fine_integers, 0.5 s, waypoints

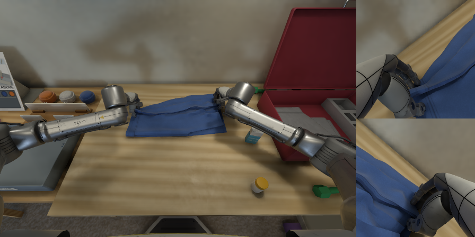R 707 -215 824, 12 2 -99, 98 14 12, 29, tips 15 28 134, 25 73 135, 7 74 135, -12 74 131. L 651 216 832, 3 0 -100, -100 0 -3, 39, tips 14 -23 134, 25 -78 135, 7 -78 135, -11 -78 132. Base. Head 0 50. Camera 132 0 1404, 63 0 -77, 0 -100 0
70684,-21469,82428,20074,23136,1443,2880,1492,2833,13393,2475,7309,13531,651,7358,13513,-1164,7353,13111,65107,21643,83153,-22086,22000,-337,3853,1412,-2331,13376,2487,-7790,13544,663,-7818,13486,-1140,-7836,13155,0,0,0,-2,8805

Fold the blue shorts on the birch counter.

70551,-21452,82429,20072,23136,1446,1310,1555,3516,13391,2478,6314,13541,650,6356,13520,-1162,6346,13114,65104,21646,83197,-22085,21998,-338,2389,1469,-2977,13373,2488,-6794,13547,661,-7018,13537,-1138,-6636,13157,-2,-2,-1,-2,8812
